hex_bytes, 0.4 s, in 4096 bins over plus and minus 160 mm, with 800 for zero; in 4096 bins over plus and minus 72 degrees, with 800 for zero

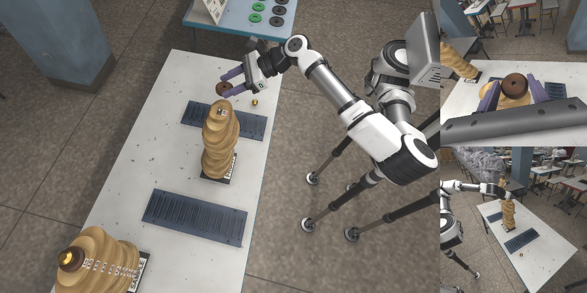R 22 602 538, -84 55 -6, -8 0 100, 53. Base. Camera 1057, 1 88 48, 100 -1 0

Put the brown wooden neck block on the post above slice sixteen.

7F86078D383B8067D99B5800800800
